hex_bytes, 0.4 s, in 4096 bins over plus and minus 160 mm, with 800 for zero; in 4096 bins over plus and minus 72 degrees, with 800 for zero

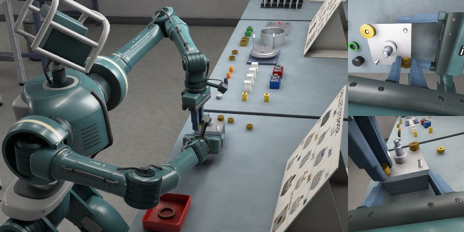R 47 916 1610, 23 29 93, 97 0 -24, 84. L 16 872 1617, 0 100 0, -47 0 -88, 20. Base. Camera 943, -3 46 89, 100 7 0

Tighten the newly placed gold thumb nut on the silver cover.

8008008008008008005418008008008027FF8C7FF6800800800
